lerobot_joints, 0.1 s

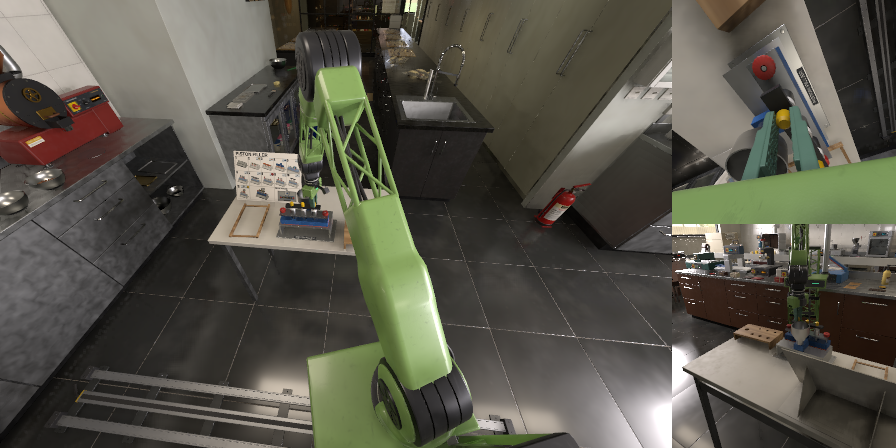R joints -9 48 103 0 29 131, 859 125 201, 0 0 -100, -85 53 0, 16. Torso joints 816. Base. Camera 19 179 938, 68 -13 -72, -19 -98 0
{"j1.pos": -8.9, "j2.pos": 48.2, "j3.pos": 102.7, "j4.pos": 0.0, "j5.pos": 29.2, "j6.pos": 130.6, "grip.pos": 16, "t1.pos": 815.6, "forward.pos": 0.0, "left.pos": 0.0, "turn_left.pos": 0.0}

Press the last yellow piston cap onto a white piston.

{"j1.pos": -8.9, "j2.pos": 48.5, "j3.pos": 102.7, "j4.pos": 0.0, "j5.pos": 28.8, "j6.pos": 130.6, "grip.pos": 6, "t1.pos": 815.6, "forward.pos": 0.0, "left.pos": 0.0, "turn_left.pos": 0.0}
